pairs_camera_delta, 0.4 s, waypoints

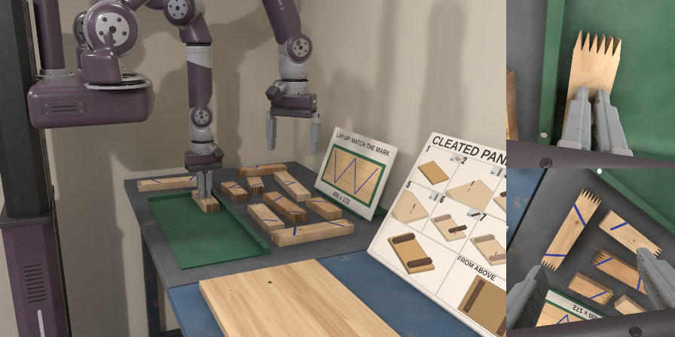R 91 -50 1082, 0 96 28, -92 -11 39, 94. L -137 70 1317, 1 96 28, -93 11 -35, 8. Base. Camera 477, 0 -96 -28

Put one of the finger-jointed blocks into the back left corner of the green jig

R: position x=+1 y=+0 z=+0 | L: position x=+15 y=+0 z=+10 rotation rx=+0.0 ry=+0.0 rz=+0.1 grip=+1 | base forward=+0 left=+0 turn_left=+0.0
